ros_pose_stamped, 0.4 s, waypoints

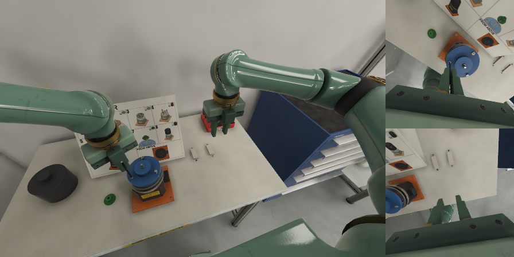R 416 -214 263, 0 0 -100, -3 -100 0, 30. L 399 97 235, 1 0 -100, 39 -92 0, 4. Base. Camera 120 -25 629, 66 -21 -72, -31 -95 0
right_pose: {position: {x: 0.4163, y: -0.2140, z: 0.2628}, orientation: {x: 1.000, y: -0.016, z: -0.002, w: 0.001}}
right_gripper: {position: 0.0295}
left_pose: {position: {x: 0.3989, y: 0.0970, z: 0.2352}, orientation: {x: 0.980, y: 0.197, z: 0.003, w: 0.001}}
left_gripper: {position: 0.0044}
base: {forward: 0.0000, left: 0.0000, turn_left: 0.000}

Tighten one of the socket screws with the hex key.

right_pose: {position: {x: 0.4159, y: -0.2138, z: 0.2632}, orientation: {x: 1.000, y: -0.014, z: -0.003, w: 0.007}}
left_pose: {position: {x: 0.3978, y: 0.0969, z: 0.2333}, orientation: {x: 0.981, y: 0.194, z: 0.003, w: 0.001}}
left_gripper: {position: 0.0000}
base: {forward: -0.0001, left: 0.0000, turn_left: -0.001}
